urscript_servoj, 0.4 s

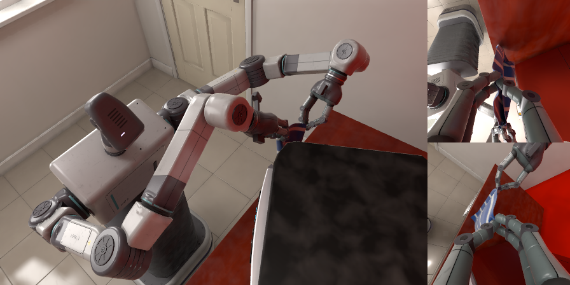R joints 129 -6 -65 84 91 -76 64, 504 297 1207, 24 62 -75, 76 37 54, 0, tips 0 -7 146, 12 2 147, -12 1 147. L joints 115 78 -73 74 -50 115 2, 513 448 1113, -6 -66 -75, 98 -19 9, 0, tips 0 4 146, 12 -5 147, -12 -6 148. Torso joints 126. Camera 763 -191 1868, -46 42 -78, 75 65 -9
servoj([2.2573, -0.1097, -1.1408, 1.4727, 1.5897, -1.3288, 1.1236]) # right
rq_move(255) # right
set_thumb([0.000, -0.007, 0.146]) # right
set_index([0.012, 0.002, 0.147]) # right
set_middle([-0.012, 0.001, 0.147]) # right
servoj([2.0150, 1.3619, -1.2687, 1.2879, -0.8651, 2.0098, 0.0375]) # left
rq_move(255) # left
set_thumb([0.000, 0.004, 0.146]) # left
set_index([0.012, -0.005, 0.147]) # left
set_middle([-0.012, -0.006, 0.148]) # left
set_torso([0.126])

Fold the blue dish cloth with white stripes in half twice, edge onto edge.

servoj([2.1360, -0.0556, -1.1719, 1.5868, 1.5034, -1.1870, 1.3837]) # right
set_thumb([0.000, 0.021, 0.130]) # right
set_index([0.012, -0.019, 0.135]) # right
set_middle([-0.012, -0.019, 0.135]) # right
servoj([2.4264, 1.3371, -1.5123, 1.2541, -1.0867, 2.0344, 0.0439]) # left
set_thumb([0.000, -0.024, 0.127]) # left
set_index([0.012, 0.017, 0.135]) # left
set_middle([-0.012, 0.018, 0.134]) # left
set_torso([0.127])
